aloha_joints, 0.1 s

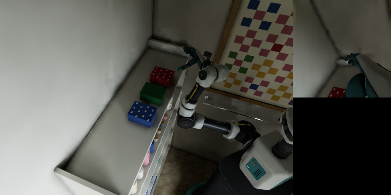R joints 98 30 99 -56 -109 51, 241 -556 1620, 64 -64 -42, -64 -75 17, 96, tips 15 -24 116, 21 118 117, 4 118 118, -13 119 114, -28 115 94. Torso joints 430. Camera 738 143 2274, -26 -60 -75, -92 39 1
[1.705, 0.530, 1.723, -0.986, -1.907, 0.894, 1.00, 0.015, -0.024, 0.116, 0.021, 0.118, 0.117, 0.004, 0.118, 0.118, -0.013, 0.119, 0.114, -0.028, 0.115, 0.094, 0.430]

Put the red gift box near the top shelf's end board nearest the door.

[1.725, 0.524, 1.709, -0.992, -1.899, 0.890, 1.00, 0.015, -0.025, 0.116, 0.021, 0.118, 0.117, 0.004, 0.118, 0.118, -0.013, 0.119, 0.114, -0.028, 0.116, 0.094, 0.407]
